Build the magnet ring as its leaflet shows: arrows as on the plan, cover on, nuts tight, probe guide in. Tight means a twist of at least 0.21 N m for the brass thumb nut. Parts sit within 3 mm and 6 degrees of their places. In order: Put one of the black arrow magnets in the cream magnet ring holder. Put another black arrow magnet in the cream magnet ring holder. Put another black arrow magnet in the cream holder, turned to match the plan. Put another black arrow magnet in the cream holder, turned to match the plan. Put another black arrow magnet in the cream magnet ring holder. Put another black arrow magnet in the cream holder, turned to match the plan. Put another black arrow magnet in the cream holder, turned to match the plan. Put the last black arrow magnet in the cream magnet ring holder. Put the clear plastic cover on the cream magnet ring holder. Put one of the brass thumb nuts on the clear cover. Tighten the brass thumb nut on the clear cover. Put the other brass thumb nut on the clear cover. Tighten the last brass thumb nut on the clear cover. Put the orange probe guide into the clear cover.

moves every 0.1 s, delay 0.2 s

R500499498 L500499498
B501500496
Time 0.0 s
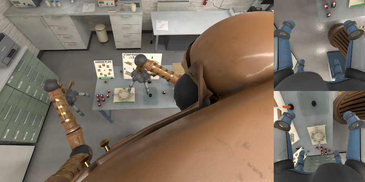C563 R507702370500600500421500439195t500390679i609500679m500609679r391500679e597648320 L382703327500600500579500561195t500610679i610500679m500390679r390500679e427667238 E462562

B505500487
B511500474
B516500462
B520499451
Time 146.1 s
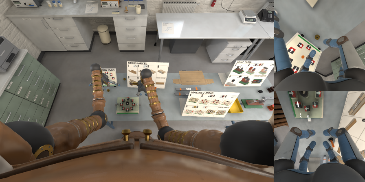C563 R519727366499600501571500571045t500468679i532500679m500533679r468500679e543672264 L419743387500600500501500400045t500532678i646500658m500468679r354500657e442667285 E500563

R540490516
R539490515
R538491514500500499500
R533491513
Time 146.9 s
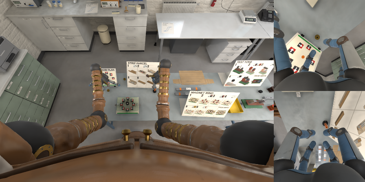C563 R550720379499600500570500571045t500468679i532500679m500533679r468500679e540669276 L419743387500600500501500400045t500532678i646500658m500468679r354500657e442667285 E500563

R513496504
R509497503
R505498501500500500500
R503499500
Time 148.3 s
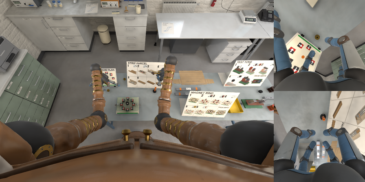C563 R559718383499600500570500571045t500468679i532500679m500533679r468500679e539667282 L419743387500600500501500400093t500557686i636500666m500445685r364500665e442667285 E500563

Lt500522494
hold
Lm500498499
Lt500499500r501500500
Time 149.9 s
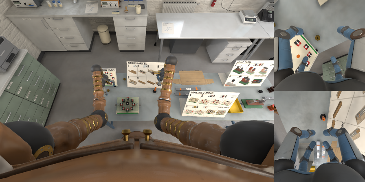C563 R559718383499600500570500571045t500468679i532500679m500533679r468500679e539667282 L420748388500600500526500403150t500588679i580500679m500418679r418500679e442667287 E500563

L501511502501489500500t500491500i488500500m500511500r511500500
L501511501501489500500t500491500i488500500m500512500r512500500
R500499498 L500511501500489501500t500492500i488500500m500512500r512500500
L500511500500489501500t500489500i488500500m500512500r512500500
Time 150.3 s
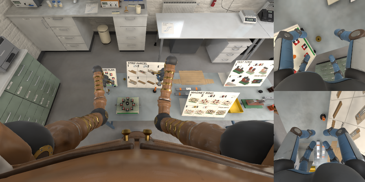C563 R559718383499600500570500571045t500468679i532500679m500533679r468500679e539667281 L420754390500600500544500410122t500575679i564500679m500434679r433500679e443665289 E500563

L500511500501489500500t500488500i487500500m500513500r513500500
L501511500501490500500t500488499i487500499m500513499r513500499
L501511500501492500500t500487499i487500499m500513499r513500499
L501511500500495500500t500488500i487500500m500513500r513500500
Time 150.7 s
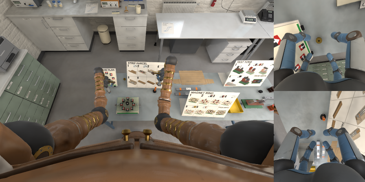C563 R559718383499600500570500571045t500468679i532500679m500533679r468500679e539667281 L420760390500600500559500419093t500561679i549500679m500449679r448500679e443665292 E500563

L500511499500498500500t500488500i488500500m500512500r512500500
L500510499t500489500i495500500m500506500r510500500
L500509499t500488500i496500500m500506500r506500500
L500507499t500488500
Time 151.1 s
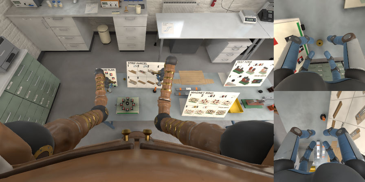C563 R559718383499600500570500571045t500468679i532500679m500533679r468500679e539667281 L420765391500600500564500423066t500547679i536500679m500462679r462500679e443664293 E500563

L500506499t500494498i488500496m500512496r511500496
L501504499t500499500i499500500m500501500r501500500
L501503499t500497499i496500498m500504498r504500498
L500502499t500489496i488500494m500513494r513500494
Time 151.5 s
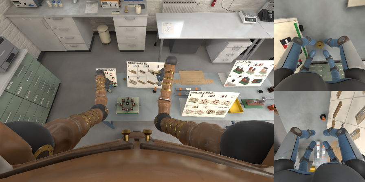C563 R559718383499600500570500571045t500468679i532500679m500533679r468500679e539667281 L420769391500600500564500423042t500533678i528500677m500472677r472500677e442663295 E500563

L500501499t500498501i503500501m500497501r497500501
Li507500503
hold
hold
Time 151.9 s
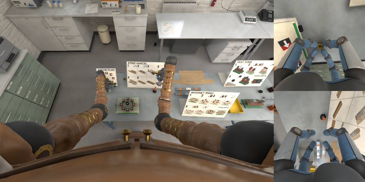C563 R559718383499600500570500571045t500468679i532500679m500533679r468500679e539667281 L420770391500600500564500423029t500527676i522500675m500478675r478500675e442663296 E500563

Lt500501500
hold
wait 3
L501498498
hold
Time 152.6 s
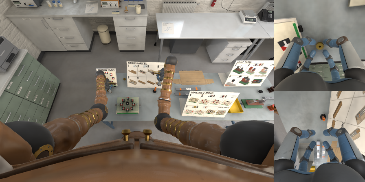C563 R559718383499600500570500571045t500468679i532500679m500533679r468500679e539667281 L420770391500600500564500423044t500532679i531500679m500469679r469500679e442663295 E500563

hold
L501499499
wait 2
L500500499
L500501499
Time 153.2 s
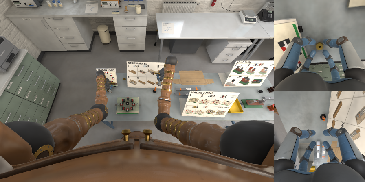C563 R559718383499600500570500571045t500468679i532500679m500533679r468500679e539667281 L420770391500600500564500423044t500532679i531500679m500468679r469500679e442663295 E500563

L500501498
L500501498
L500501498
L500501499
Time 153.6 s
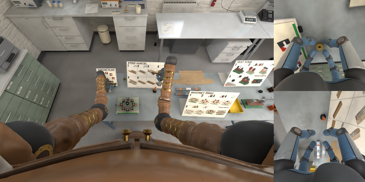C563 R559718383499600500570500571045t500468679i532500679m500533679r468500679e539667281 L420771391500600500564500423044t500532679i531500679m500468679r469500679e442663295 E500563

L501501499
L501500499
L500500499
L500500499
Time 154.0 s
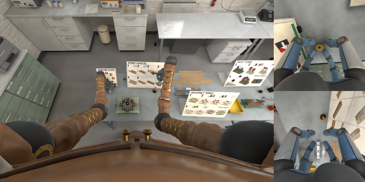C563 R559718383499600500570500571045t500468679i532500679m500533679r468500679e539667281 L420772391500600500564500423044t500532679i531500679m500468679r469500679e442663296 E500563

hold
L501500498
hold
L500499499
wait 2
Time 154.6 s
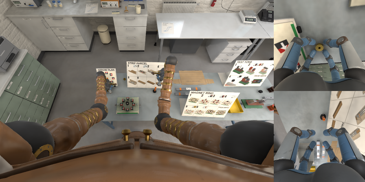C563 R559718383499600500570500571045t500468679i532500679m500533679r468500679e539667281 L420772391500600500564500423044t500532679i531500679m500468679r469500679e442662296 E500563

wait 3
Lt500499500i499500500m500501500r501500500
Lt500495500i495500500m500505500r504500500
hold
L501500499t500495500i495500500m500505500r505500500
Lt500495500i495500500m500505500r505500500
Lt500495500i495500500m500505500r505500500
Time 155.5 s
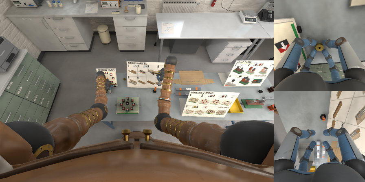C563 R559718383499600500570500571045t500468679i532500679m500533679r468500679e539667281 L420772391500600500564500423035t500527679i527500679m500472679r472500679e442662296 E500563

Lt500495500i495500500m500505500r505500500
Lt500500499i495500500m500501500r505500500
L500501498t500497498i496500498m500504498r504500498
Lt500494496i492500495m500508495r508500495
Lt500491496i488500493m500512493r512500493
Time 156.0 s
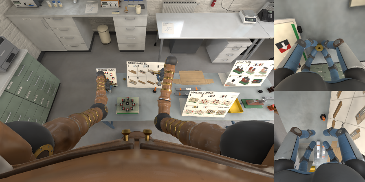C563 R559718383499600500570500571045t500468679i532500679m500533679r468500679e539667282 L420772391500600500564500423028t500523679i523500680m500476679r477500680e442662296 E500563

hold
Lm500511495
hold
L500498498
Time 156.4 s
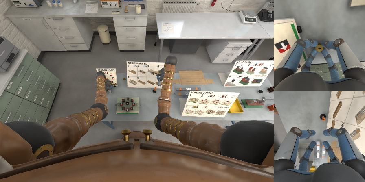C563 R559718383499600500570500571045t500468679i532500679m500533679r468500679e539667281 L420773391500600500564500423025t500522678i522500678m500477678r477500678e442662296 E500563

L500496498
L501493499
L501491500
L500491499
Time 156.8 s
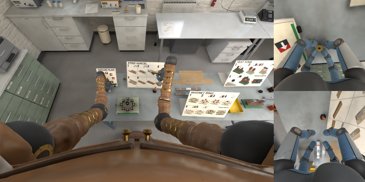C563 R559718383499600500570500571045t500468679i532500679m500533679r468500679e539667281 L420772390500600500564500423025t500522678i522500678m500477678r477500678e442663296 E500563

L500491499
L500492499
L500493499
hold
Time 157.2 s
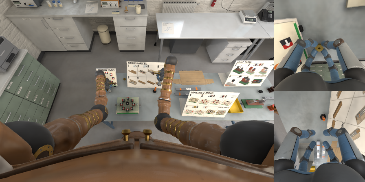C563 R559718383499600500570500571045t500468679i532500679m500533679r468500679e539667281 L420768391500600500564500423025t500522678i522500678m500477678r477500678e443663294 E500563

hold
L501498499500499500500
L501495499500498500500
L501493498500496500500
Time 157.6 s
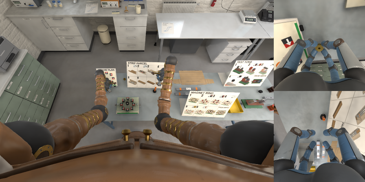C563 R559718383499600500570500571045t500468679i532500679m500533679r468500679e539667281 L420767391500600500565500424025t500522678i522500678m500477678r477500678e443664294 E500563

L501490497500494500500
L501487498500493500500
L501485498500491500500
L502481497500488500500
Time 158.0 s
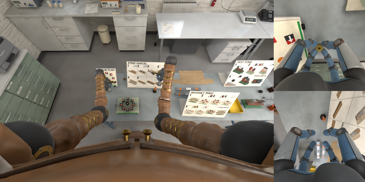C563 R559718383499600500570500571045t500468679i532500679m500533679r468500679e539667281 L420764390500600500570500428025t500522678i522500678m500477678r477500678e443664292 E500563

L504479497500487500500
L509477495500486500500
L513478492500486500500
L520481488499486500500
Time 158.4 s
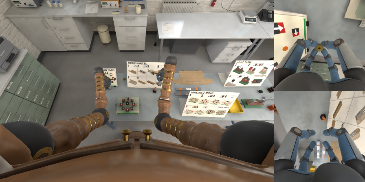C563 R559718383499600500570501571045t500468679i532500679m500533679r468500679e539667281 L422754389500600500583500445025t500522678i522500678m500477678r477500678e445666288 E500563

L525486485499485500500
L529492484500485500500
L531496483500485499500
L531498483499485499500
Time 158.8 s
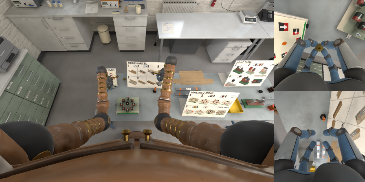C563 R559718383499600500570501571045t500468679i532500679m500533679r468500679e539667281 L431748385499600500593501463025t500522678i522500678m500477678r477500678e447668282 E500563

L531499483499486500500
L531499483500486500500
L531498483500485499500
L532498482500485499500
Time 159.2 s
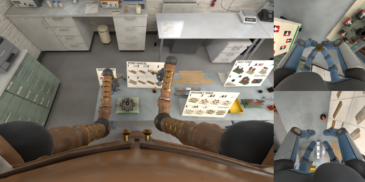C563 R559718383499600500570501571045t500468679i532500679m500533679r468500679e539667282 L445747378499600500599501485025t500522678i522500678m500477678r477500678e448671274 E500563

L532498482500486500500
L531498482499486500500
L532498483499485499500
L532498483500485499500
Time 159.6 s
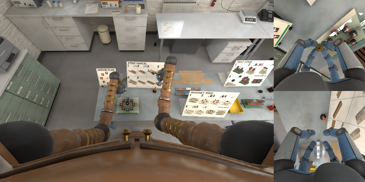C563 R559718383499600500570501571045t500468679i532500679m500533679r468500679e539667282 L460747369499600500599501511025t500522678i522500678m500477678r477500678e447672265 E500563

L531499482500486499500
L531499483500486499500
L531500483500485500500
L530501483500485500500
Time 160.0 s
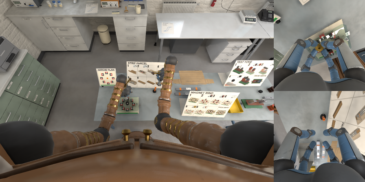C563 R559718383499600500570501571045t500468679i532500679m500533679r468500679e539667282 L473746363500600500595500530025t500522678i522500678m500477678r477500678e446673261 E500563

L529502484499486499500
L527503485499486499500
L525504487500485500500
L522504488500486500500
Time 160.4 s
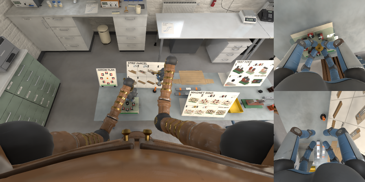C563 R559718383499600500570501571045t500468679i532500679m500533679r468500679e539667282 L487748355500600500584500554025t500522678i522500678m500477678r477500678e446673259 E500563

L520504489500487499500
L516504491500488499500
L512504492500490500500
L510502494500492500500
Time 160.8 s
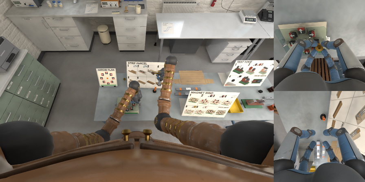C563 R559718383499600500570501571045t500468679i532500679m500533679r468500679e539667282 L496750351500600500571500570025t500522678i522500678m500477678r477500678e447673258 E500563

L508501495500494500500
L505501496500496499500
L503501497
hold
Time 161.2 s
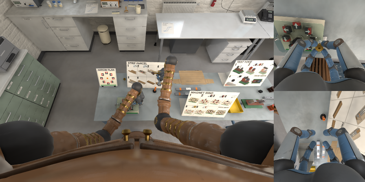C563 R559718383499600500570501571045t500468679i532500679m500533679r468500679e539667282 L500751349500600500564500577025t500522678i522500678m500477678r477500678e448673258 E500563

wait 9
L499499499
hold
L499500499500499501500
hold
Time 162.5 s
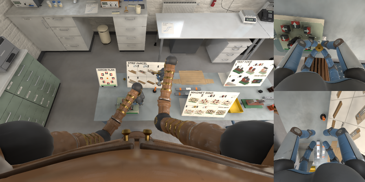C563 R559718383499600500570501571045t500468679i532500679m500533679r468500679e539667282 L500751349501600500564500577025t500522678i522500678m500477678r477500678e448673258 E500563

hold
L500500499
L500502499
L499504499
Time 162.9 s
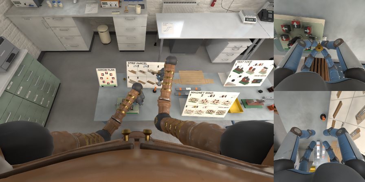C563 R559718383499600500570501571045t500468679i532500679m500533679r468500679e539667282 L500752349500600499563501578025t500522678i522500678m500477678r477500678e448673258 E500563

L499505499
L499505499
L500504499
L500504499
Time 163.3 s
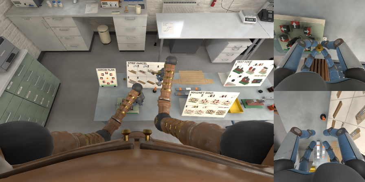C563 R559718383499600500570501571045t500468679i532500679m500533679r468500679e539667282 L500754349500600499563501578025t500522678i522500678m500477678r477500678e448673259 E500563

L500505499
L500504499
L499503499
L499503499
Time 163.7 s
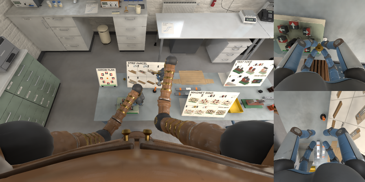C563 R559718383499600500570501571045t500468679i532500679m500533679r468500679e539667282 L500756349500600499563501578025t500522678i522500678m500477678r477500678e448673259 E500563

L499503499
L500502499
L500499499
hold
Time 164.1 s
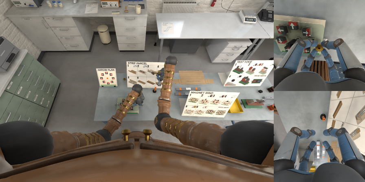C563 R559718383499600500570501571045t500468679i532500679m500533679r468500679e539667282 L500758349500600499563501578025t500522678i522500678m500477678r478500678e449673259 E500563

hold
hold
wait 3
L500500498
hold
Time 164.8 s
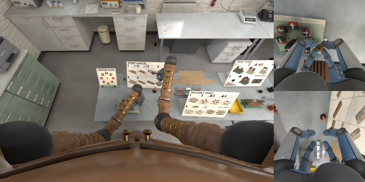C563 R559718383499600500570501571045t500468679i532500679m500533679r468500679e539667282 L500757349500600500563501578025t500522678i522500678m500477678r478500678e449673259 E500563

L500501498
hold
L500501499
hold
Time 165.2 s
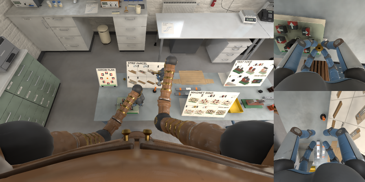C563 R559718383499600500570501571045t500468679i532500679m500533679r468500679e539667282 L500758349500600499563501578025t500522678i522500678m500477678r478500678e448673259 E500563

L499500499
L499500499
L500501499
L500501499t500493497m501511495r511499495
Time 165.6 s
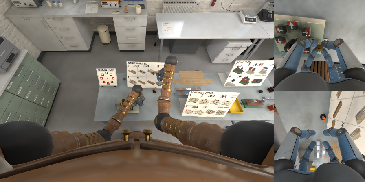C563 R559718383499600500570501571045t500468679i532500679m500533679r468500679e539667282 L500759349500600500563501578025t500522678i522500678m500477678r478500678e448673259 E500563

L500501499
hold
hold
L499500499501502499500
